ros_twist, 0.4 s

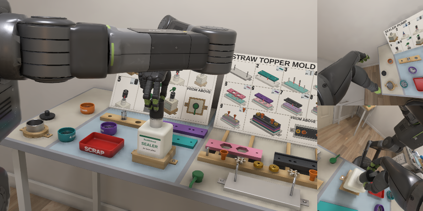R 358 -410 183, 0 0 -100, -90 43 0, 42, tips 15 19 124, 24 75 126, 5 76 126, -10 43 56, -22 41 51. L 498 -81 471, 0 0 -100, -100 0 0, 96, tips 15 12 123, 21 -106 124, 4 -106 125, -13 -107 122, -28 -104 102. Camera -523 -413 516, 93 0 -36, 2 -100 5

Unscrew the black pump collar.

right_twist: {linear: {x: 0.000, y: 0.000, z: 0.000}, angular: {x: 0.00, y: 0.00, z: 0.00}}
right_gripper: {position: 0.060}
right_thumb: {thumb_x: 0.000, thumb_y: -0.011, thumb_z: 0.000}
right_index: {index_x: 0.000, index_y: 0.014, index_z: 0.000}
right_middle: {middle_x: 0.003, middle_y: 0.012, middle_z: 0.000}
right_ring: {ring_x: 0.000, ring_y: -0.002, ring_z: 0.015}
right_little: {little_x: 0.001, little_y: -0.004, little_z: 0.017}
left_twist: {linear: {x: 0.000, y: 0.000, z: 0.000}, angular: {x: 0.00, y: 0.00, z: 0.00}}
left_gripper: {position: 0.096}
left_thumb: {thumb_x: 0.000, thumb_y: 0.000, thumb_z: 0.000}
left_index: {index_x: 0.000, index_y: 0.000, index_z: 0.000}
left_middle: {middle_x: 0.000, middle_y: 0.000, middle_z: 0.000}
left_ring: {ring_x: 0.000, ring_y: 0.000, ring_z: 0.000}
left_little: {little_x: 0.000, little_y: 0.000, little_z: 0.000}
